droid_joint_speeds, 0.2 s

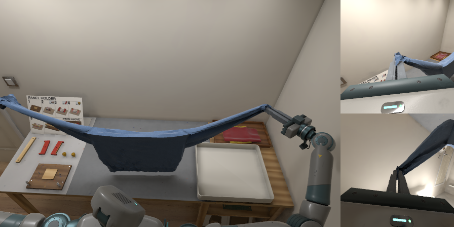R joints 104 86 -68 77 -44 61 -42, 606 -611 633, 82 55 -14, -56 83 0, 6. L joints 86 90 -50 77 -45 60 -43, 583 650 629, 86 -49 -13, -49 -87 0, 3. Torso joints 742. Base. Camera -176 -174 1349, 71 3 -70, 6 -100 2

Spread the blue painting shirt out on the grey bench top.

[-0.15, 0.30, -0.08, 0.28, 0.15, -0.16, -0.11, 0.95, -0.15, 0.34, -0.28, 0.30, 0.46, -0.28, -0.33, 0.99, 0.000, 0.000, 0.000, 0.00]
